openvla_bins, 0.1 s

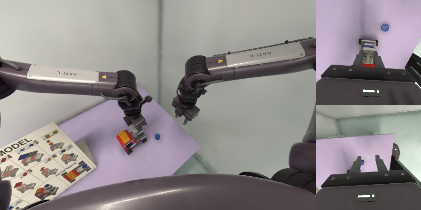R 115 67 566, 0 60 80, 64 61 -47, 43. L -102 107 580, 0 60 80, 63 62 -46, 31. Base. Camera 664, 0 -60 -80

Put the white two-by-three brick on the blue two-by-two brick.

128 128 128 128 128 128 99 127 130 129 128 128 128 41 128 128 128
